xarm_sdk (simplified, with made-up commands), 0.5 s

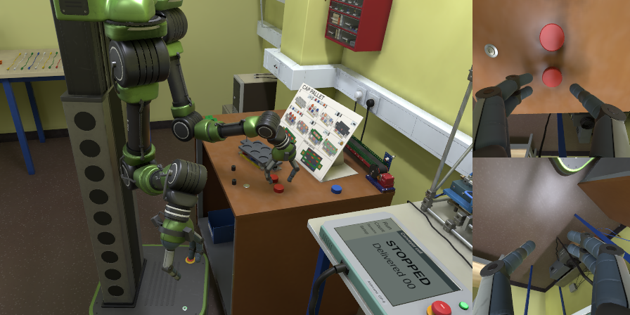R 206 -467 116, 16 0 -99, 55 83 9, 50, tips 0 -34 146, 12 33 146, -12 33 146. L 511 31 55, -3 0 -100, 99 10 -3, 58, tips 0 38 145, 12 -37 146, -12 -37 147. Base. Camera 294 -1140 826, 4 86 -50, 100 -2 4
right.set_servo_cartesian([206.4, -466.6, 116.2, 174.8, 7.4, 145.7])
right.set_gripper_position(337)
right.move_thumb(0.0, -34.0, 145.7)
right.move_index(11.5, 33.1, 146.4)
right.move_middle(-11.5, 33.1, 146.4)
left.set_servo_cartesian([511.0, 31.1, 55.1, -178.3, -0.1, 95.8])
left.set_gripper_position(390)
left.move_thumb(0.0, 38.2, 145.1)
left.move_index(11.5, -36.6, 146.4)
left.move_middle(-11.5, -36.9, 146.6)
base.move(0.0, 0.0, 0.0)

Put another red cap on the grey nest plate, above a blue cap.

right.set_servo_cartesian([206.6, -466.5, 116.2, 174.9, 7.5, 145.7])
right.move_thumb(0.0, -33.9, 145.9)
right.move_index(11.5, 33.4, 146.4)
right.move_middle(-11.5, 33.4, 146.4)
left.set_servo_cartesian([513.0, 32.1, 21.8, -178.2, -0.1, 95.8])
left.set_gripper_position(393)
left.move_thumb(0.0, 38.5, 145.2)
left.move_index(11.5, -36.9, 146.4)
left.move_middle(-11.5, -37.5, 146.6)
